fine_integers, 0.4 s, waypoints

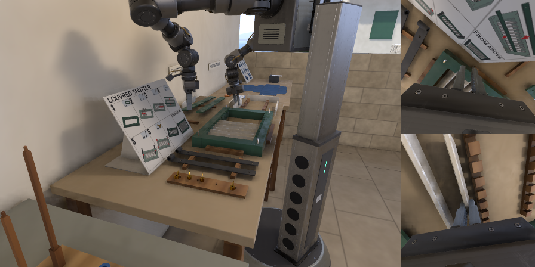R 518 -200 28, -20 -11 -97, -85 -47 23, 7. L 302 379 159, 0 0 -100, 84 -54 0, 15. Base. Camera -545 1032 446, 71 -60 -37, -65 -76 0
51842,-19955,2812,25289,-14969,-1709,707,30238,37935,15858,-27522,-15116,28,1498,0,0,0

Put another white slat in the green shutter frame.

51282,-19441,6280,25696,-14661,-1618,124,30241,37918,15869,-27521,-15115,26,1498,4,0,-3
